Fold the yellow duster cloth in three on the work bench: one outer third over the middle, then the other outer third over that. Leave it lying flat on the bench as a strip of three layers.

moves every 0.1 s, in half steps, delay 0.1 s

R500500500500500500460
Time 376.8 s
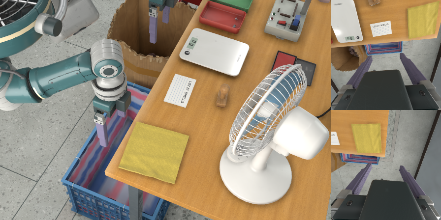C554 R481701383500600500461500408080e429661381 L507701467500600500461500408080e499661519

R504514500499500498460
R513538501498498494460e490510496
R524566501496496491460e489520494
R531584503495496487460e487528494
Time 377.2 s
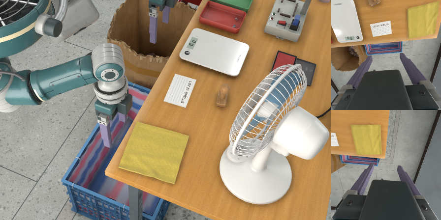C554 R483708383503600499462500407058e428663381 L507701467500600500461500408080e499661519

R534592504494496485466e488540496
R535594506495494483500
R534596504495494483500
R536598503495494483500
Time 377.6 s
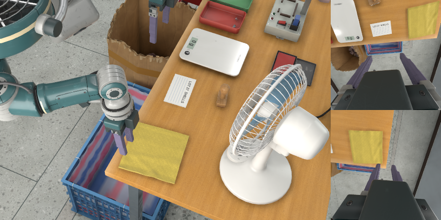C554 R489724384512599496465500406026e427669380 L507701467500600500461500408080e499661519

R534596504493496483500
R533596502493496483500
R531598503493496483500
R531598503493494483500
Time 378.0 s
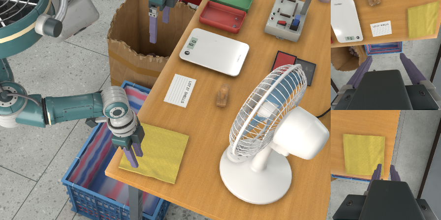C554 R496744385523597492468500405024e427678382 L507701467500600500461500408080e499661519

R525586503496494484500
R520566501497496488500
R513542499497498493500
hold
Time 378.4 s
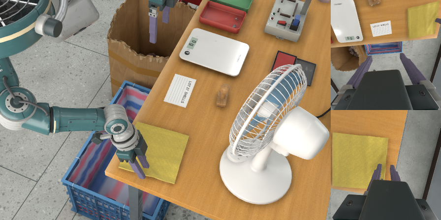C554 R500760385532594491471500404024e429687386 L507701467500600500461500408080e499661519

R502504499
hold
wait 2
R504506499
R506514498
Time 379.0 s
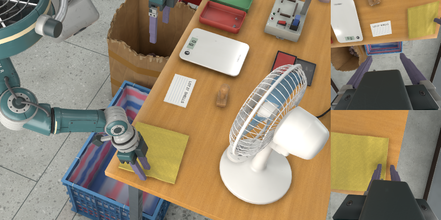C554 R501761385532594490472500404024e428687386 L507701467500600500461500408080e499661519

R504516500
R501514502499500498500
R500510500
R497510499
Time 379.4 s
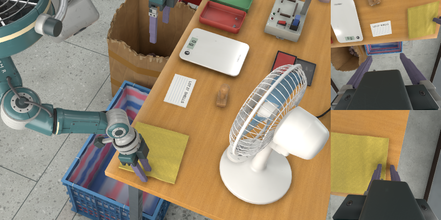C554 R501763385533594490471500404024e429688387 L507701467500600500461500408080e499661519

hold
R498508501
R498506501
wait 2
R498504501501500502494
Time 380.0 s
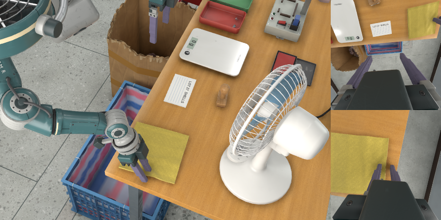C554 R501763385534594490471500404024e429688387 L508701467500600500461500408080e499661519

hold
R499506503498500501488
hold
R500506504498500501484
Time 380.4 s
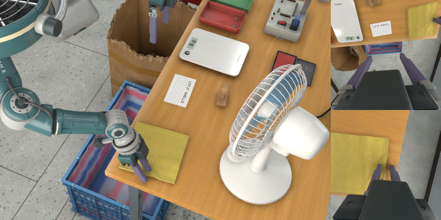C554 R502763385533594490471500404020e429688387 L507701467500600500461500408080e499661519

R498506501
R498506501
R497506503
hold
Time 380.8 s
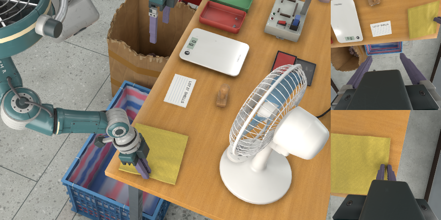C554 R502763386533594490471500404007e429688387 L508701467500600500461500408080e499661519

R497506503
hold
hold
R498508505
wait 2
R499504503
R497504503
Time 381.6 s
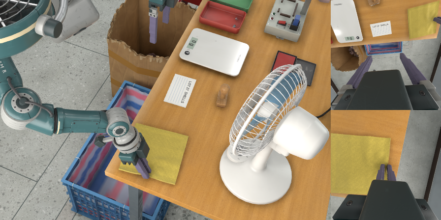C554 R502763386533594489471499404007e430688387 L508701467500600500461500408080e499661519

R496492506490500506500
R497474508477500511500
R501460514468500513495
R507452519468500511500
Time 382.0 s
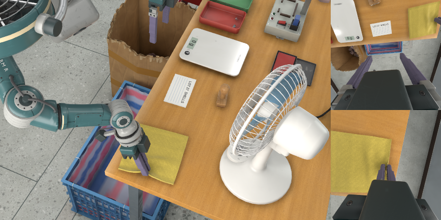C554 R502759387528593478472486405006e433687388 L507701467500600500461500408080e499661519

R510458530467500509500
R512466536471500507500
R509480529481500505500
hold
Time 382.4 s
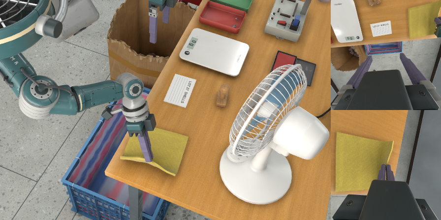C554 R503752393524589461473468409002e439685393 L507701467500600500461500408080e499661519

hold
hold
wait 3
R505498519500498500500
R512498536499496498500
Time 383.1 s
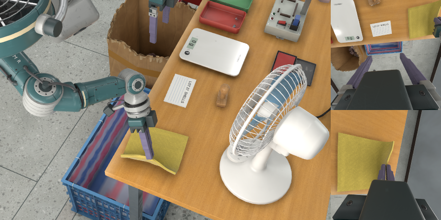C554 R504752394523589460473466410002e442685395 L507701467500600500461500408080e499661519

R515506548
R513520544
R512530541
R510536535
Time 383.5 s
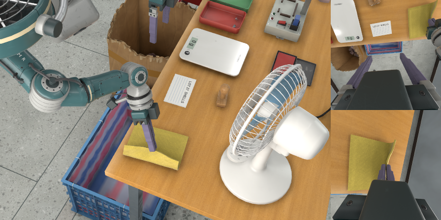C554 R506753401524588460474466409002e445686399 L507701467500600500461500408080e499661519

R508530525
R504524516500500500522
hold
R501504502
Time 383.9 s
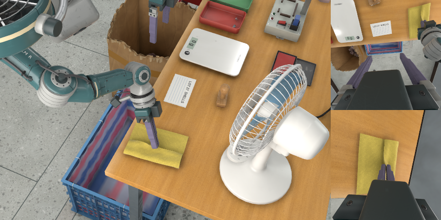C554 R507759407524588460474466410002e447689405 L507701467500600500461500408080e499661519

hold
hold
hold
hold
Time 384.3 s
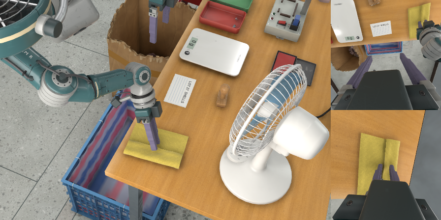C554 R508760407524588460474466410024e447689405 L507701467500600500461500408080e499661519

hold
R505488513508500499500
R511480528516500496500
R518480545523500493500
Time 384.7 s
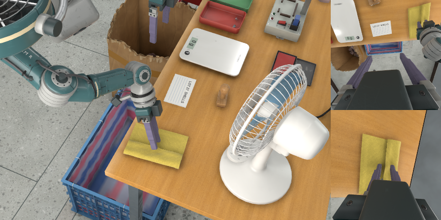C554 R508758409525589463474469408024e447689405 L507701467500600500461500408080e499661519

R521490558529500491500
R525504563531500492500
R524518560531500492500
R516528541525500492500
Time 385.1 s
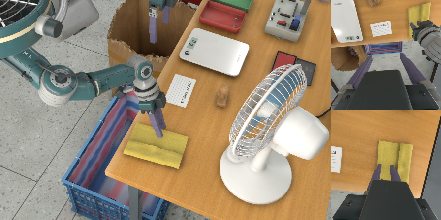C554 R513758421530594483473491404024e447689405 L507701467500600500461500408080e499661519

R510530524519500493500
R504520509
hold
hold
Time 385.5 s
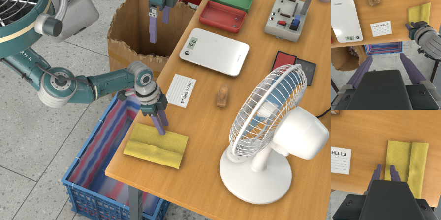C554 R514762424533594490472500404024e446692406 L507701467500600500461500408080e499661519

hold
R499502498
R499504498
R499506498503500501500
R500506500
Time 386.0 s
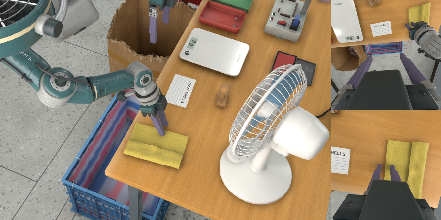C554 R514762424533594491473500404024e446692406 L507701467500600500461500408080e499661519

R500508500
R500508500
R500508500
hold
R498506501500500500494
R497506499
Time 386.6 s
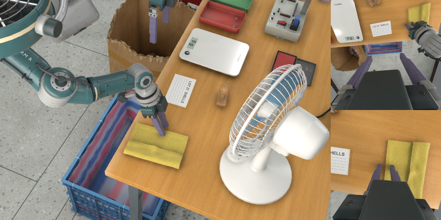C554 R514763424533594491473500404024e446692406 L507701467500600500461500408080e499661519

R497504499500500500488
R497504497
R499504496500500500484
R497504499
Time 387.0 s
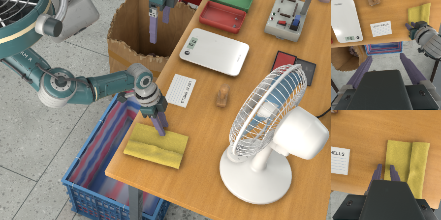C554 R514763423533594490473500404014e446692405 L508701467500600500461500408080e499661519

R498504501500500500495
R497506497
hold
hold
hold
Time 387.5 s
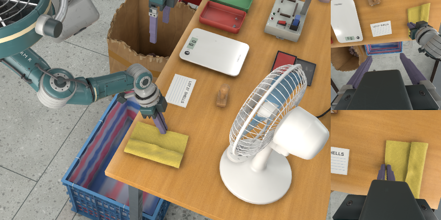C554 R514763423533594491473500404004e446692405 L508701467500600500461500408080e499661519

R496506495501500502490
hold
hold
hold
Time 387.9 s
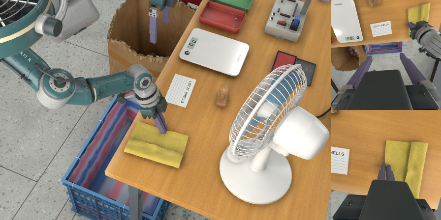C554 R514763423533594492473501404003e446692405 L508701467500600500461500408080e499661519

R497488497512502497500
R493474494523502493500
R492462486531502492500
R495456481533500491500
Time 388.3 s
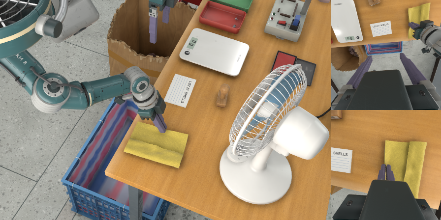C554 R513758422536593503472514405002e441691398 L507701467500600500461500408080e499661519

R492458469532500489500
R489466461529500491500
R491480471519500495500
hold
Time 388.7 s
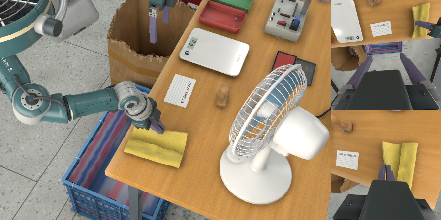C554 R511752416541589519473532409002e435689391 L507701467500600500461500408080e499661519

hold
hold
hold
hold
R493498477500502500500
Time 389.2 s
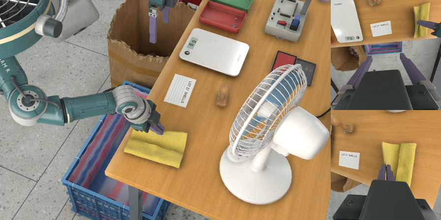C554 R511751415542589521474534410002e433689390 L507701467500600500461500408080e499661519

R485496452502504499500
R480504439502504499500
R482518443
R482528449
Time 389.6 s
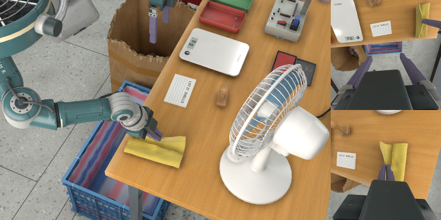C554 R509752407542588521472535410002e429689387 L507701467500600500461500408080e499661519

R484530455
R489526468
R495520481498500501522
hold
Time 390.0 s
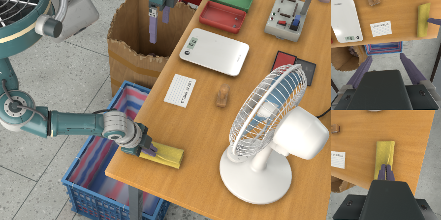C554 R506757399542588521472535411002e427690386 L507701467500600500461500408080e499661519

R499504498
hold
hold
hold
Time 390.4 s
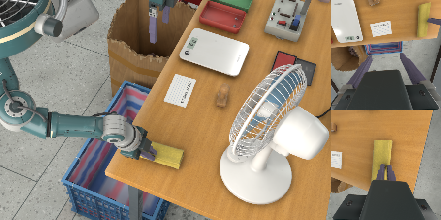C554 R506758398542589520472534410011e427690387 L507701467500600500461500408080e499661519

hold
hold
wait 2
R496476501492502501506
R488452507484502504540
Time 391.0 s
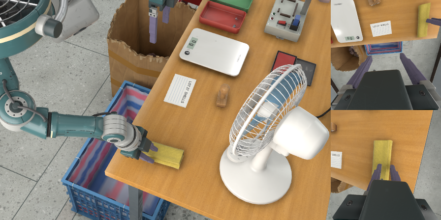C554 R506758398542589520472534410024e427690387 L507701467500600500461500408080e499661519

R472436517477500507540
R456436530473500508540
R442440542470500510540
R434452545470500510534
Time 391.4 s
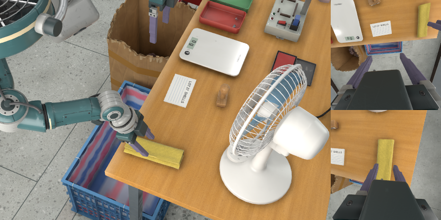C554 R499745403538592505470517406051e424683382 L507701467500600500461500408080e499661519

R441466541476500510500
R454480531483500507500
R475490518491500506500
hold
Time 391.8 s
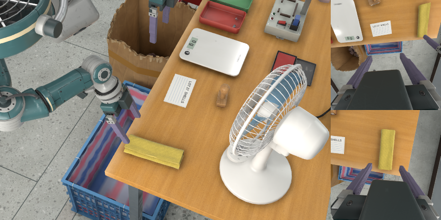C554 R490739409534593491469502405080e424681382 L507701467500600500461500408080e499661519

hold
hold
R500500500500500500500
hold
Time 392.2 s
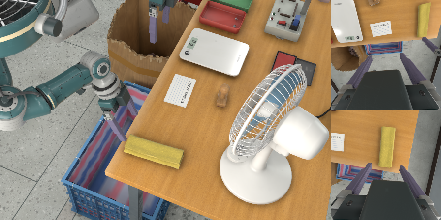C554 R488739410533594490469500405080e425681382 L507701467500600500461500408080e499661519

hold
hold
hold
hold
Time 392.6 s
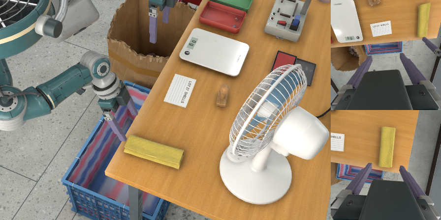C554 R488739410533594490469500405080e425681382 L507701467500600500461500408080e499661519

hold
hold
hold
hold
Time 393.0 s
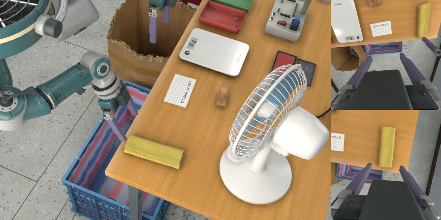C554 R488739410533594490469500405080e425681382 L507701467500600500461500408080e499661519

done
